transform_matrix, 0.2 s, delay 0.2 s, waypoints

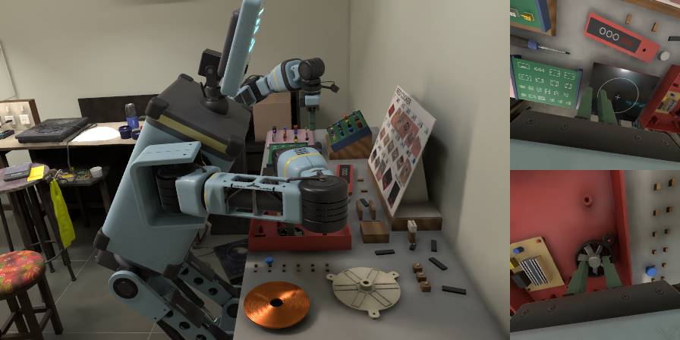R 317 -72 42, 0 -1 -100, -2 -100 1, 28. L 408 379 197, -1 0 -100, -2 -100 0, 12. Base. Camera 326 -1107 673, -9 91 -39, 100 6 -7
right matrix: 1.000 -0.025 0.004 0.317 -0.025 -1.000 -0.011 -0.072 0.004 0.011 -1.000 0.042; gripper: 0.028
left matrix: 1.000 -0.022 -0.009 0.408 -0.022 -1.000 -0.002 0.379 -0.009 0.002 -1.000 0.197; gripper: 0.012
base: 0.000 0.000 0.000

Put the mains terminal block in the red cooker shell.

right matrix: 1.000 -0.025 0.006 0.350 -0.025 -1.000 -0.011 -0.100 0.006 0.011 -1.000 0.081
